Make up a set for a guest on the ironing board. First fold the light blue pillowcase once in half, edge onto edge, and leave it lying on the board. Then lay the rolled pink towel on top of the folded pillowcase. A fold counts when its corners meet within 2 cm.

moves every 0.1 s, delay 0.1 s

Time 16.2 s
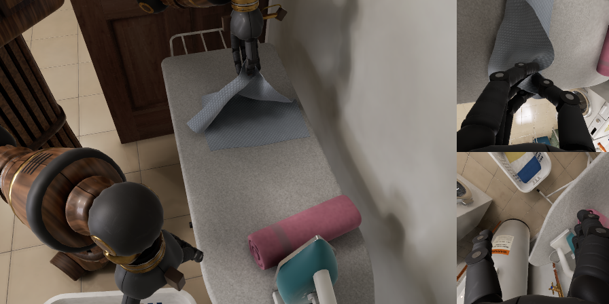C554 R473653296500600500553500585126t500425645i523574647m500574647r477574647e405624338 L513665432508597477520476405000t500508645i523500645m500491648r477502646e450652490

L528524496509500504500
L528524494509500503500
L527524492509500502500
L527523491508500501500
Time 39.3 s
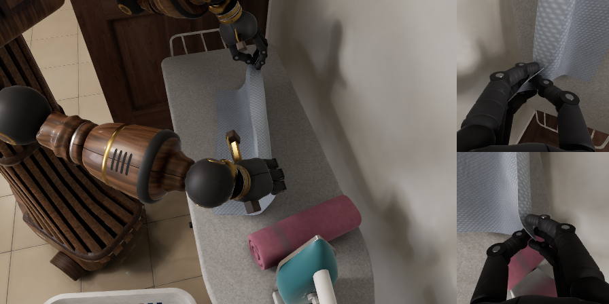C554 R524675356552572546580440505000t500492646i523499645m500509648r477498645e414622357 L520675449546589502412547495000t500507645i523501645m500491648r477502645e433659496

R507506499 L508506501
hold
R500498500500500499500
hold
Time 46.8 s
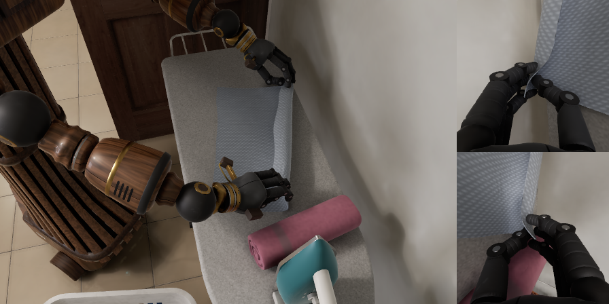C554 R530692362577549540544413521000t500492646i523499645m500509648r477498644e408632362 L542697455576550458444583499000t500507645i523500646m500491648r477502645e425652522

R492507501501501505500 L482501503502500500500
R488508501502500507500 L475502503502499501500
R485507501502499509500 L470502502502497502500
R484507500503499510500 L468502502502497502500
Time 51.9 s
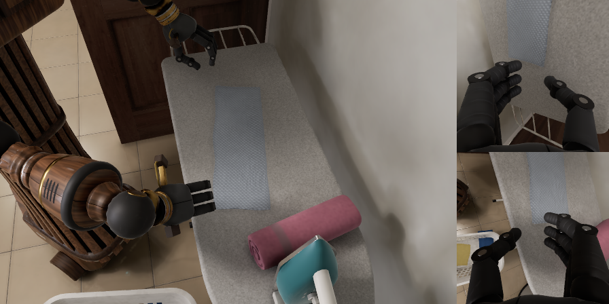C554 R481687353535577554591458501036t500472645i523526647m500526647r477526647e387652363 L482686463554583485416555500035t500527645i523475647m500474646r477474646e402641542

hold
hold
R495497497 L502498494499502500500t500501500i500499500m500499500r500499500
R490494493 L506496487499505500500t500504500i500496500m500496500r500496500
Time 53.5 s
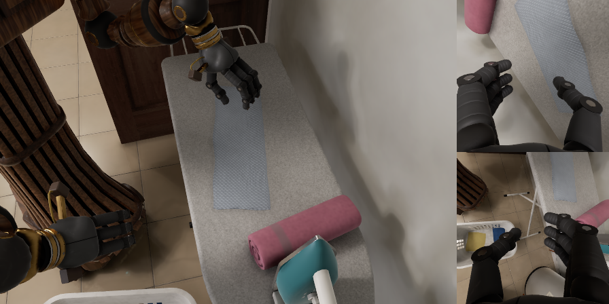C554 R443666323535577554591458501036t500472645i523526647m500526647r477526647e355653334 L507669407540586468431551550067t500543645i523459647m500459646r477459647e420663463

R482489486 L521485455502513500500t500509500i500491500m500491500r500491500
R488493492 L521485456503513500500t500504500i500496500m500497500r500496500
R494497496 L521485455504512500500t500509500i500491500m500491500r500491500
L520486455505511499500t500504500i500497500m500497500r500497500
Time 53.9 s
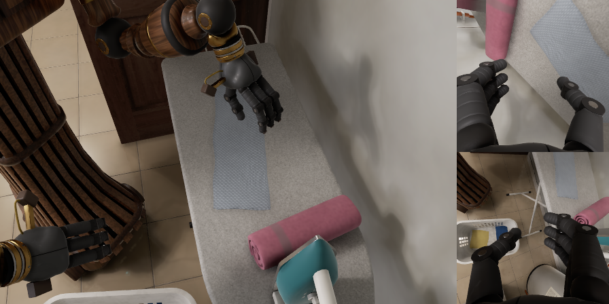C554 R438663319535577554591458501036t500472645i523526647m500526647r477526647e349651328 L515663389534587465440549564079t500549645i523452647m500452646r477452647e430657450

L520486454506511498500t500509500i500491500m500491500r500491500
L520485454506511497500t500503500i500497500m500498500r500497500
L520485455505511497500t500510500i500491500m500491500r500491500
L520485456505511497500t500503499i500498499m500498500r500498500
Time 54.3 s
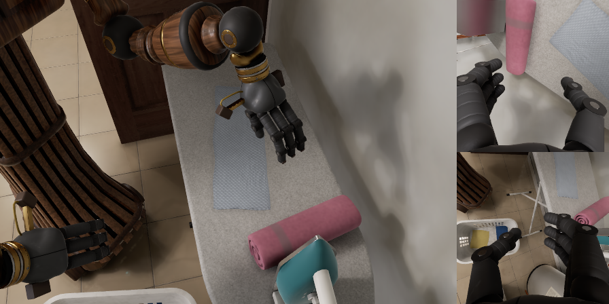C554 R438663319535577554591458501036t500472645i523526647m500526647r477526647e349651328 L524657369530590468454543577092t500555646i523445647m500446647r477445647e441644433

L518486459505510496500t500510499i500491499m500491500r500492500
L516488464505508496500t500503500i500498500m500498500r500498500
L512492474503505497500t500507500i500493500m500493500r500493500
L508494484502503497500m500496500
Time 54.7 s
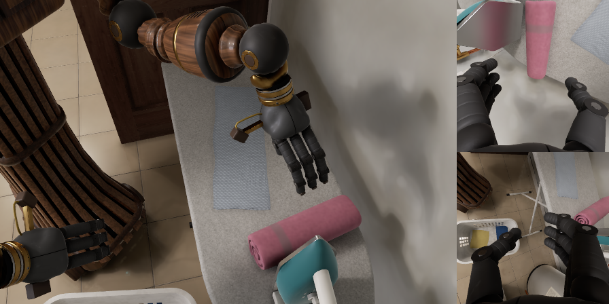C554 R438663319535577554591458501036t500472645i523526647m500526647r477526647e349651328 L532652350531591471468538587106t500563645i523439647m500439647r477439647e452624421

L503497493
hold
L500500501
hold
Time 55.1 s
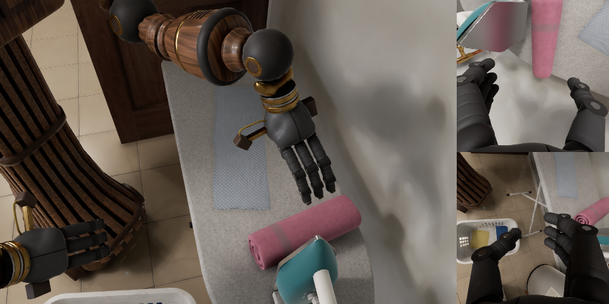C554 R438663319535577554591458501036t500472645i523526647m500526647r477526647e349651328 L533651348532591472470538587113t500566645i523435647m500435647r477435647e452621420

hold
R500503500e500504500 L500504500e499505500
R500510501e500511500 L500510500e499511500
R500517501e500518500 L500517501e499518500
R500522500e499521501 L500522500e499522500
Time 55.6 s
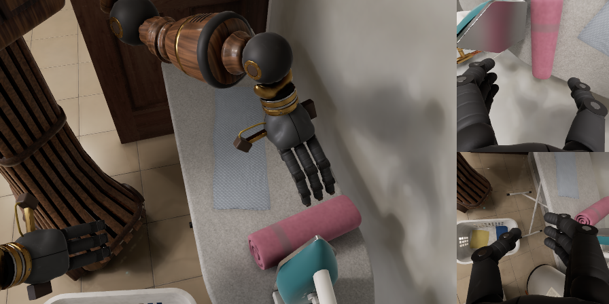C554 R438666319535576554591458501036t500472645i523526647m500526647r477526647e349655328 L533654348532590472469538587113t500566645i523435647m500435647r477435647e452626420

R500527500e499522502 L500527500e499524501
R500524500e499521501 L500524500e499522500
R499520500e500520500 L500520501e499521500
R499518500e500520499 L500517501e500520500
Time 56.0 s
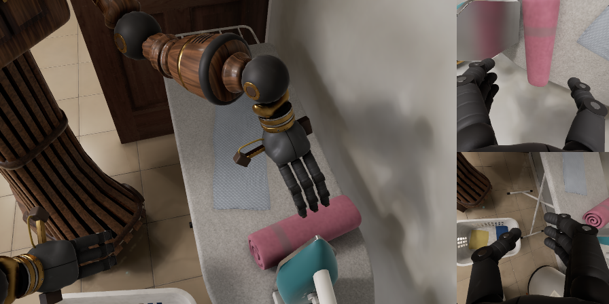C554 R438676319534576555591459501036t500472645i523526647m500526647r477526647e349662329 L533665348532591472469538587113t500566645i523435647m500435647r477435647e452633420

R499519500e500521500 L500519500e500521500
R500521500e500521500 L500521500e499522500
R500520500e500521500 L500521500e499521500
R500520500e500521500 L500520500e499521500
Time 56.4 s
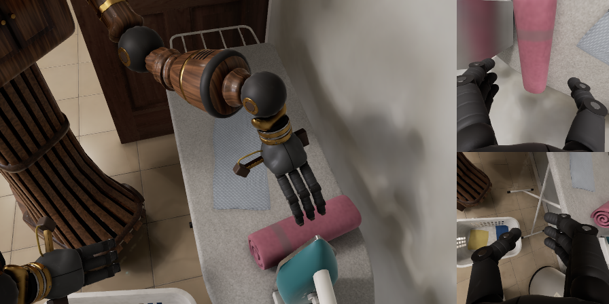C554 R438685319535577554591458501036t500472645i523526647m500526647r477526647e349672328 L533673349532590472469538587113t500566645i523435647m500435647r477435647e452643420

R500517500e501520499 L499517500e500520499
R500512501e501517498 L499511500e500517499
L500504500
hold
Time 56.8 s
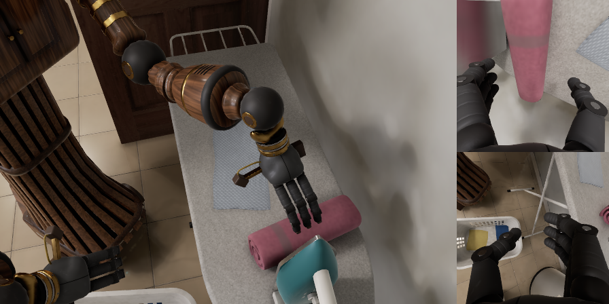C554 R438693319535576554591458501036t500472645i523526647m500526647r477526647e349680328 L533681348532590472469538587113t500566645i523435647m500435647r477435647e452651420

hold
hold
hold
L501504499
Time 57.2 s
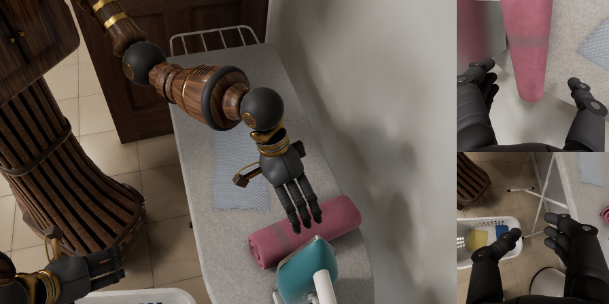C554 R438693319535577554591458501036t500472645i523526647m500526647r477526647e349681328 L533681349532590472469538587113t500566645i523435647m500435647r477435647e452651420

L503508497
L506513495500499499500
L508518493i500501500r500501500
L509522491500499500500
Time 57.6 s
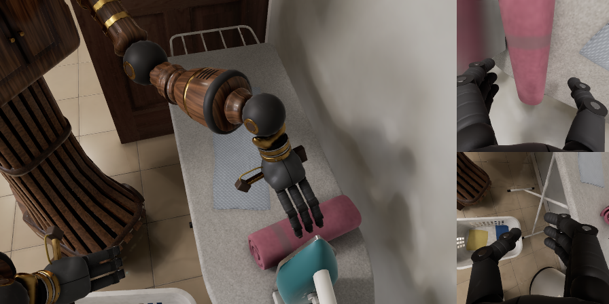C554 R438693319535577554591458501036t500472645i523526647m500526647r477526647e349681328 L535686347533590472469538587113t500566645i523435647m500435647r477435647e454649420

L509523491500499500500t500499500i500499500r500499500
L508521493t500495501i500501500m500502500r500501500
L506517494t500499500i500499500m500499500r500499500
L504511496t500496501i500502500m500502500r500502500
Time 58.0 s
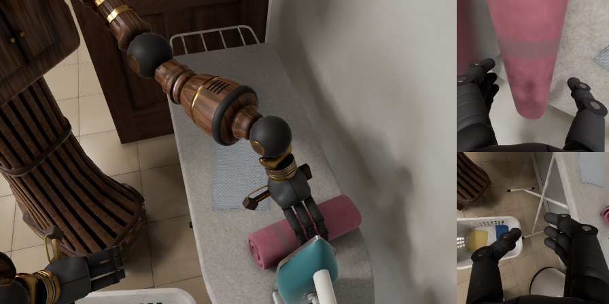C554 R438693319535577554591459501036t500472645i523526647m500526647r477526647e349681328 L538695344533591473468538587112t500565645i523435647m500436647r477435647e457644419

L502507498t500499500i500503500m500503500r500502500
L502506499499500499500t500497500i500502500m500502500r500501500
L502505499t500491501i500505501m500505501r500504501
L501505499t500483502i500509502m500508502r500508502
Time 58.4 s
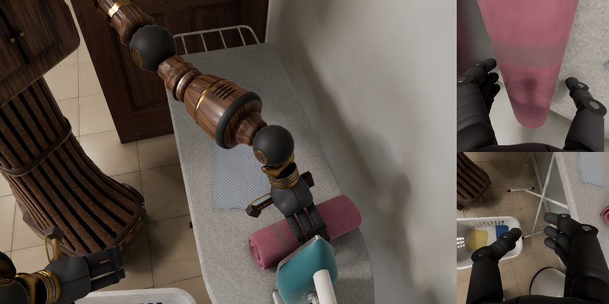C554 R438693319535577554591458501036t500472645i523526647m500526647r477526647e349681328 L540699342533590472468539587106t500562646i523438647m500438647r477437647e459639418

L501502499499500499500t500482502i500510502m500509502r500509502
L500502500t500485501i500509501m500508501r500508501
L500502501t500487500i500509501m500508501r500506501
R500500500 Lr500506500
